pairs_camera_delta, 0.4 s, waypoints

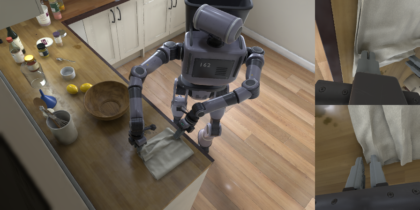R -104 224 1305, -4 63 77, 61 63 -48, 16. L 107 170 1353, -50 70 51, -67 5 -74, 3. Camera 1193, 2 -62 -78

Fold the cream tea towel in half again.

R: position x=-9 y=-19 z=-3 grip=+4 | L: position x=+0 y=+0 z=+0 grip=+1
